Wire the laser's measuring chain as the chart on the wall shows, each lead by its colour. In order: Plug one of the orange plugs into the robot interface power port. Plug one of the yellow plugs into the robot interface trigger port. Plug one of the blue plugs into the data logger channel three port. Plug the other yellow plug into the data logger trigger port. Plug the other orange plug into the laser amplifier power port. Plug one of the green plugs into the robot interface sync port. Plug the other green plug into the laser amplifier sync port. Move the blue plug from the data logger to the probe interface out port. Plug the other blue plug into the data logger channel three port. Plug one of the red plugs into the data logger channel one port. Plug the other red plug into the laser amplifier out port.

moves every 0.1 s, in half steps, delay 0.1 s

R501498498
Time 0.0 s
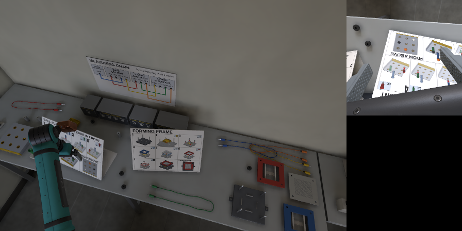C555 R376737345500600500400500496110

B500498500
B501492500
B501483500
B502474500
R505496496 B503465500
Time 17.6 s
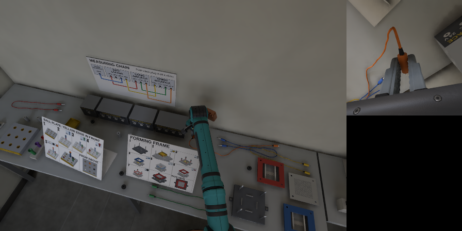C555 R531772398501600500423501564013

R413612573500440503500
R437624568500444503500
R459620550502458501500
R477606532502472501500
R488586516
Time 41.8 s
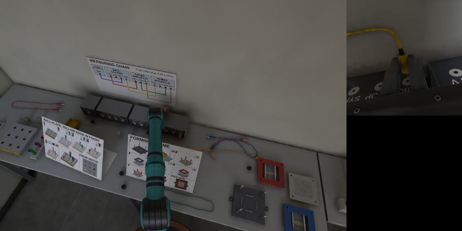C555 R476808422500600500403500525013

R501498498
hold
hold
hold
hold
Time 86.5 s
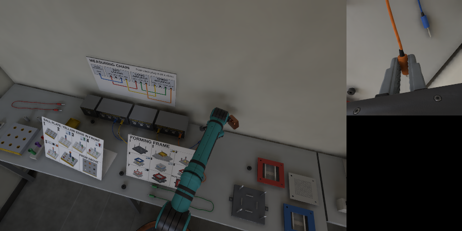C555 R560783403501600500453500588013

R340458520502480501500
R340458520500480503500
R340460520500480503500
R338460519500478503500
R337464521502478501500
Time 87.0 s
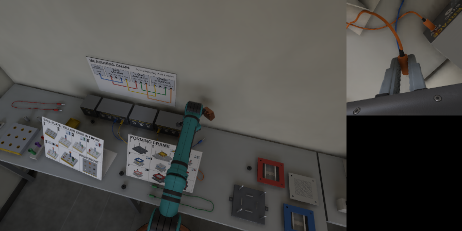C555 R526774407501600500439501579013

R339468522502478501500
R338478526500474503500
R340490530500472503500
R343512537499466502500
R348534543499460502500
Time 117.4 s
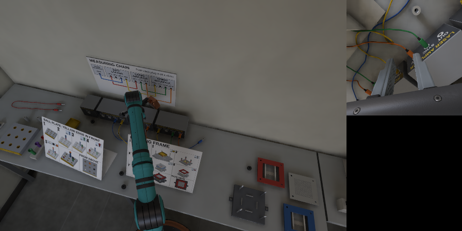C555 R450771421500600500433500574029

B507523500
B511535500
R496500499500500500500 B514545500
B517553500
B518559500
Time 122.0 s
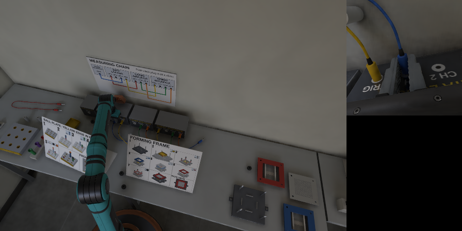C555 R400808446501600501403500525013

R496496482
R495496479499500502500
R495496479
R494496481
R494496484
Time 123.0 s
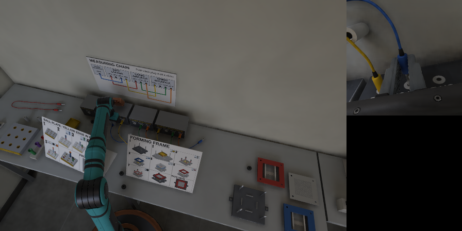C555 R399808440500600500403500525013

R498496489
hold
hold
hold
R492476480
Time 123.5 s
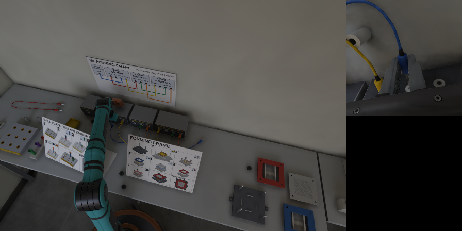C555 R398808438500600500403500525013

R485448459
R478410438
R478384425
R478368420
R484360420
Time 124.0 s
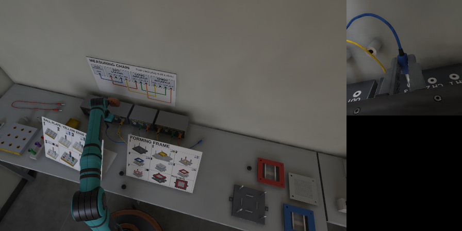C555 R395793428500600501403500525013

R491356420500498500500
R498358417500496500500
R503360411504492501500
R507362409506490502500
R511364407513488502500
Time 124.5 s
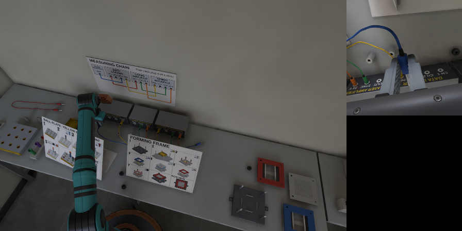C555 R393763410500600502402499522013

R514364409518488503500
R513362413528488505500
R510358424538486505500
R506350437547486507500
R501344451554488507500
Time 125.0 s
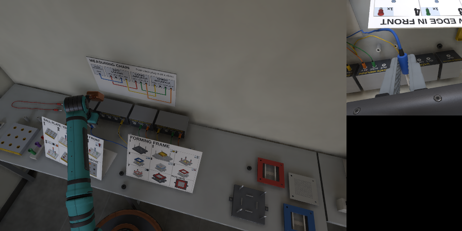C555 R396733392496598521401493512013

R495342467557488509500
R490342476557490509500
R487354488553490509500
R485366494549492508500
R483374503546494508500
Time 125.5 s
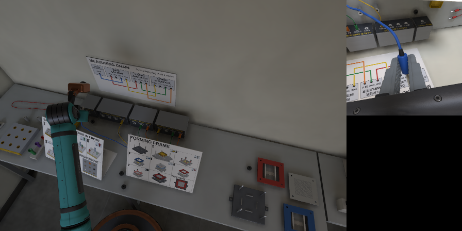C555 R395703386488583554401486500013

R484378506546494508500
R483378510547494509500
R482376512547494509500
R480376510549494511500
R480376510550494509500
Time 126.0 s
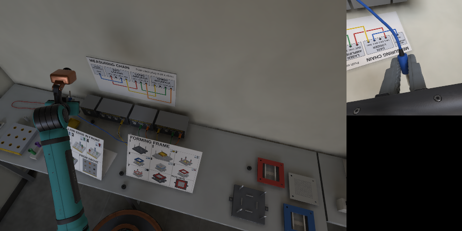C555 R391676387481559578402482490013

R480376510550496509500
R481374509549496511500
R481374509549496511500
R483378507547496509500
R485394507541496508500
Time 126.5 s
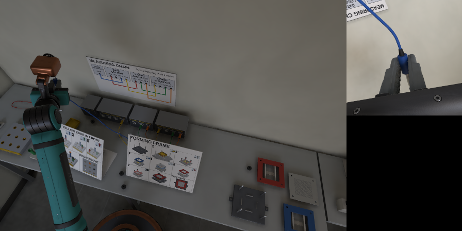C555 R387647390474524594404480479013

R488416503533496506500
R492448504
R496476502510500503500
hold
R500498497502500501500
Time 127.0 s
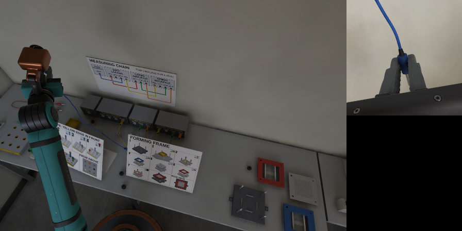C555 R385633391472506596405481474013

hold
hold
hold
hold
hold
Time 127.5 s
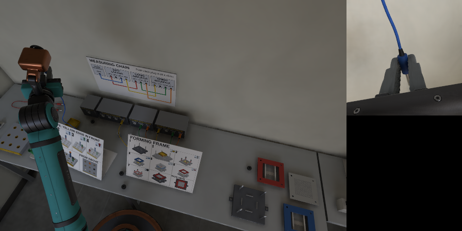C555 R384633391472505596406481473013

hold
hold
hold
hold
hold
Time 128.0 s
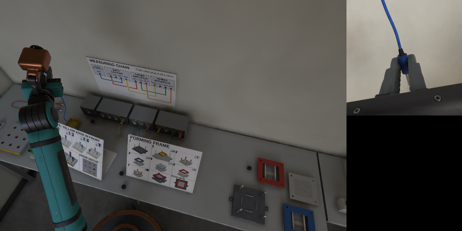C555 R384633391472505596405481473013

hold
hold
hold
R502480501506500502500
R504460505515500503500
R505428511525502506500
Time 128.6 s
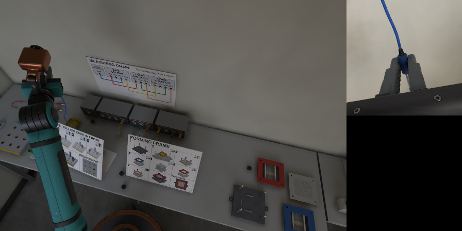C555 R385632391472505596406481473013

R505406514534502507500
R511390513539504508500
R519388511540506506500
R529404501534508505500
R539426494526508504500
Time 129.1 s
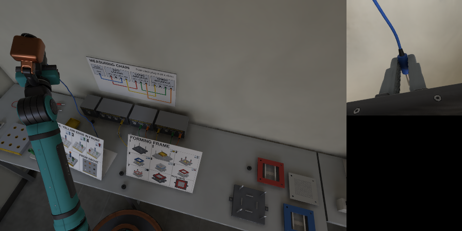C555 R386614394474482595406483471013

R549456491516510502500
R556478491508512499500
R560492496504516495500
R563496498501516496500
R565498502501516496500
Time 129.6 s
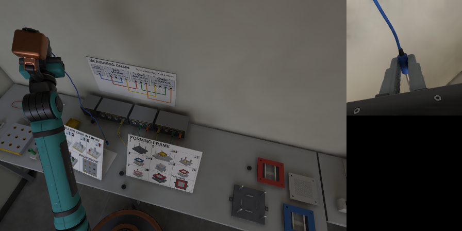C555 R395604394480471594404486475013

R566498501501516496500
R565498495501518496500
R564498490501518496500
R562498486501516496500
R559502483499514494500
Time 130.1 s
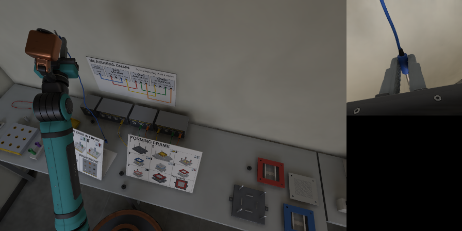C555 R410604394492471595401490488013

R559526483492514497500
R556554484482514497500
R552576483474514499500
R544586487468512499500
R520588492466506503500
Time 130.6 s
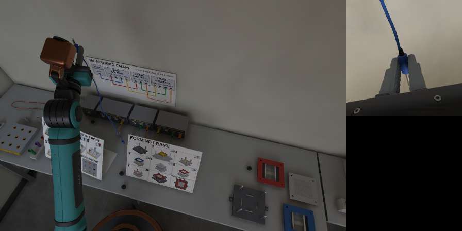C555 R422610392500476597400492498013

R496586499467498508500
R458582507468490514500
R430578511469484519500
R410574512471482523500
R403572514471480523500
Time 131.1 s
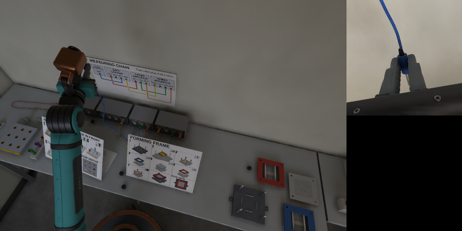C555 R420631392499502600401485500013

R405574516470480521500
R408578518467482518500
R416586518464486516500
R423592521461488514500
R435600522457492508500
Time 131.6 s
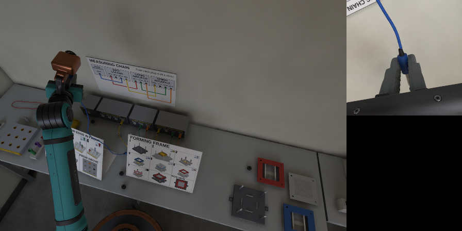C555 R400648396485524596405470493013

R444606524454494506500
R455624529447498501500
R461640534442500498500
R468654538439502496500
R472660539437502492500
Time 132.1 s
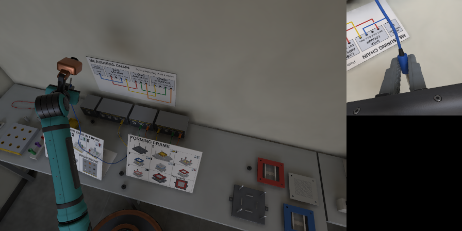C555 R388673402481555581407465502013

R472660542438502490500
R469658547442500488500
R464654550442500488500
R461652551443498486500
R457648553444498485500
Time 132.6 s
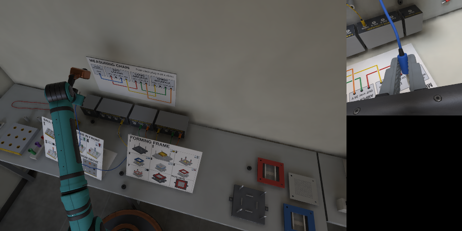C555 R381708413487586549404476516013

R453646555447496484500
R449642557453496486500
R450640560459494488500
R448636561467496491500
R444636564476496492500
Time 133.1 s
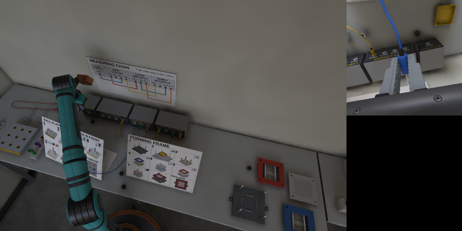C555 R371741425496599514402494520013

R443636565484500496500
R442636567490502497500
R439634567496504499500
R438634566498506499500
R442636560500508500500
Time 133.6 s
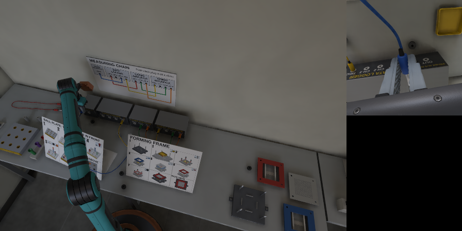C555 R358771440500600500402500520013

R453634552502508501500
R466620537502506501500
R479602522502504501500
R490582510
R498566503
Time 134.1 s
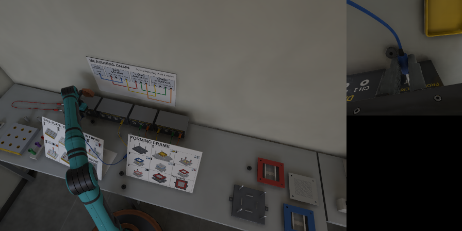C555 R348799451501600500403501525013

R501540498
hold
hold
hold
hold
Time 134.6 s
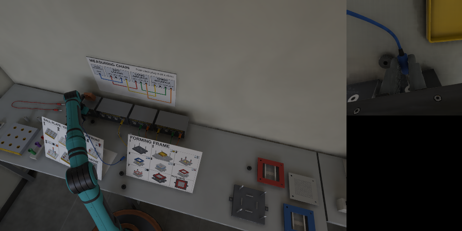C555 R347808451500600500403500525013

hold
R503496502
R504496508
R506496512
R506498512
R506498512
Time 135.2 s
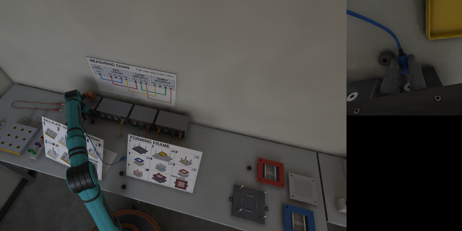C555 R348808453500600500403500525013

R505498511
R505496511
R503498512
R505498514
R505498514
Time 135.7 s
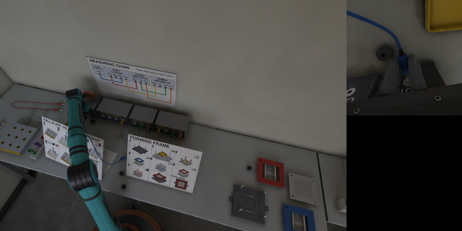C555 R348808455501600500403501525013

R505498514
R505498514
R505498514
R505498514
R506498516
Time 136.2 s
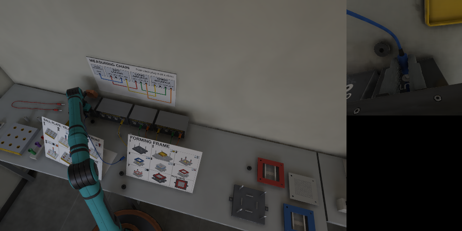C555 R349808458500600499403501525013

R506498519
R506498522
R506498519
hold
hold
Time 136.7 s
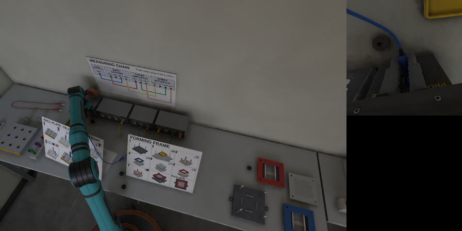C555 R350808460500600499403501525013

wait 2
R502498504
R500498500503500500520
hold
R501498498
R501494496502500501500
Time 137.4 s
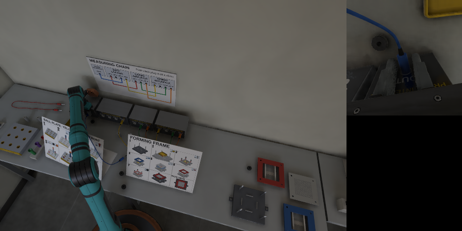C555 R350808461501600499403501525034

R502488494
R504464495
R510436490502498501503
R535408471
R566398449500496500503
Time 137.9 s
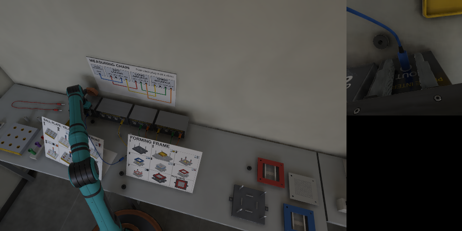C555 R350804460500600500403500525036

R597408430500496500500
R617426419499494502500
R631450414500490503500
R638464414500488503504
R641476414500486503500
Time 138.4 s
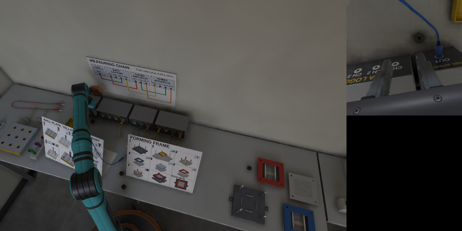C555 R370786446499600500402499521039

R645482415500484503500
R645486415500482503500
R643488413500482503503
R637496409500482503500
R625508405499484502500
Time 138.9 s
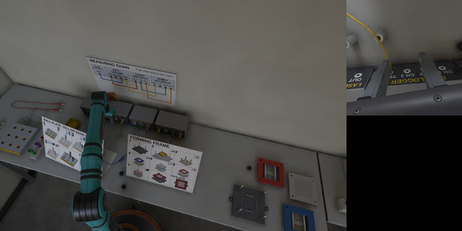C555 R401783428496600501400496509046

R598522405500486500500
R566536412500490500500
R533546420
R509552425500500500500
R495554428500504500500
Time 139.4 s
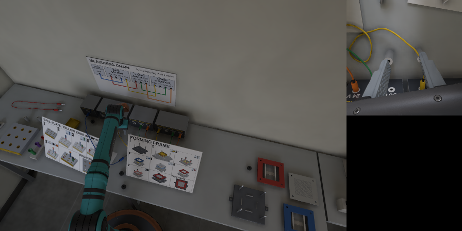C555 R420788409494600500400494500046

R490554429500508500500
R488550435500512500500
R489544440500514500500
R491540447499514502500
R493534451499514502500
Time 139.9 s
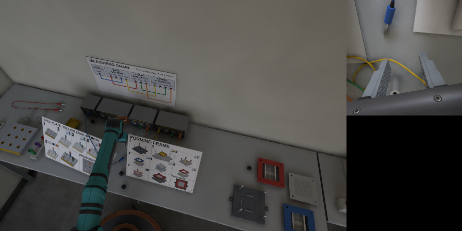C555 R419800395494600501400494506046

R496530458499514502500
R498526462502514501500
R500518473
hold
R501500496500502500500
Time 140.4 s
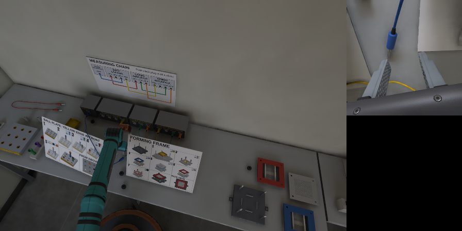C555 R418807386493600501402493516046

R501498498
hold
R500498497498500499497
R502502494494504498500
R504506488488510499500
R506508485484514498500
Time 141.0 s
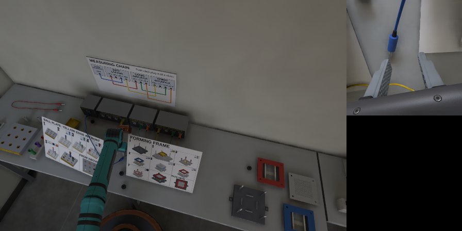C555 R418807385494600500402494517043

R507510483482516497495
R506514485482516497500
R506518482482516497496
R507522480482514497500
R505524479485512497500
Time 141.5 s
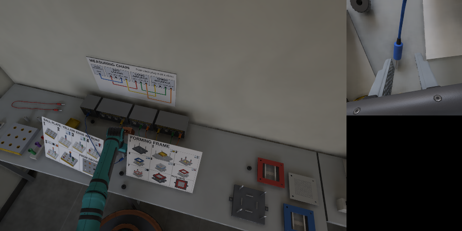C555 R419810382495599489404498529034

R504526481488510499500
R502524484493510500500
R501518488
R500508493498502499497
hold
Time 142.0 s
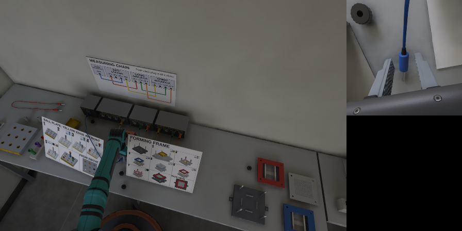C555 R420816379494598481407502537034

hold
hold
R501498498500500500468
hold
hold
